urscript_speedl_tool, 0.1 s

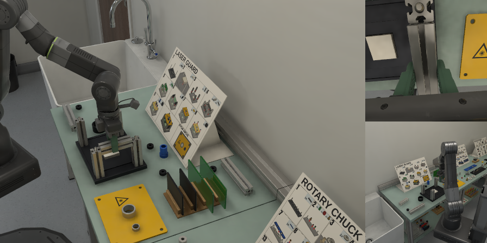R -243 918 1192, 0 100 0, 43 0 -90, 30. Base. Camera 1923, -1 57 82, 100 1 0

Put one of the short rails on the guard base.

speedl(in_tool([0.000, -0.003, 0.087, 0.00, 0.00, 0.00]), a=5)
rq_move(255)
set_base([0.000, 0.000, 0.00])
